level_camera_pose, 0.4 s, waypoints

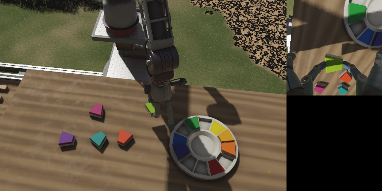R 55 784 507, 0 100 0, 25 0 -97, 126, tips 18 -98 131, 18 104 128, -18 29 148, -18 -29 147. Camera 1716, 0 82 58, 100 0 0
R514696377500600500525500403126t500500500i500500500m500500500r500500500

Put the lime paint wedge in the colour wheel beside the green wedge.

R536696373500600500505500400126t500500501m500485496r500515496
